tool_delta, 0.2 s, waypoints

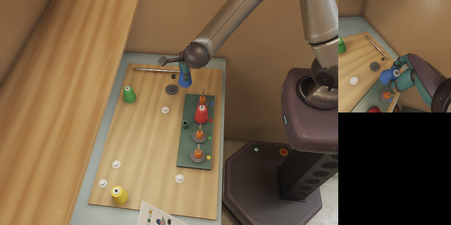R 21 784 690, -1 100 0, -14 0 99, 34, tips 16 23 124, 24 72 125, 7 72 125, -10 42 56, -22 42 51. Base. Camera 1758, -4 83 55, 100 5 0

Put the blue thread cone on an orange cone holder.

R459472483500499507485t501515496i499493499m500492498r500500501l501499501 B500500500
